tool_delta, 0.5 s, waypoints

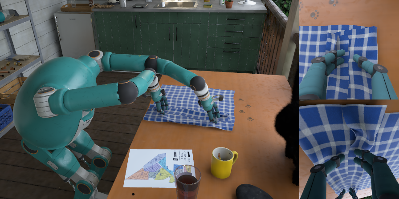R 47 763 1190, 31 95 7, 25 -15 96, 21, tips 0 -19 145, 12 20 147, -12 18 147. L 306 763 1095, 44 90 4, -26 17 -95, 20, tips 0 18 145, 12 -18 146, -12 -19 147. Camera 783, -2 50 86, 100 4 0

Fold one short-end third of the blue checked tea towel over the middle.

R500471501501500500515t500486503i500501500m500503500 L500530500500499500515t500514502i500497500m500498500
